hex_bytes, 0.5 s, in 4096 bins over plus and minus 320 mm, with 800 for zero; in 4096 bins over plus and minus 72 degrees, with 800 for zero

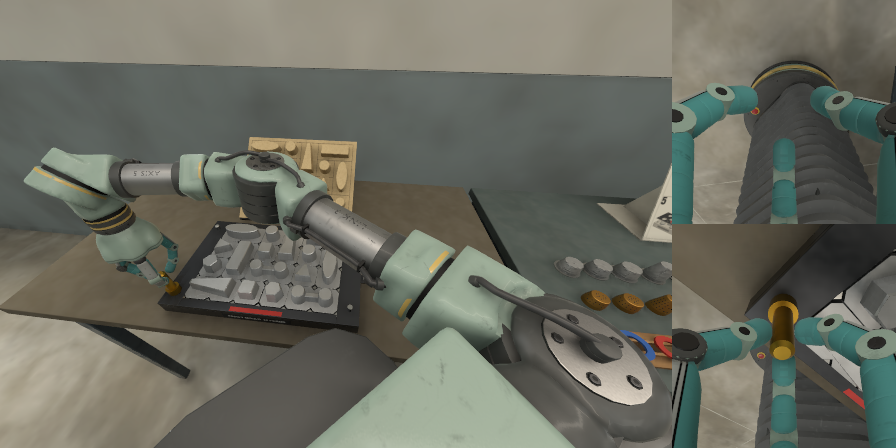R -381 420 281, 1 100 -2, 99 0 15, 19, tips 0 -18 145, 16 8 145, -15 8 145. L -496 407 -2, 0 100 0, -22 0 98, 43, tips 0 30 146, 26 -15 146, -26 -15 146. Base. Camera 492, 0 69 73, 100 0 0

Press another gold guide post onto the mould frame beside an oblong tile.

7EB99271F7FD8047B4D378007F280480D80C8077EE80C8055AB96780280080AA1CB23800800800800800800800800800800800800
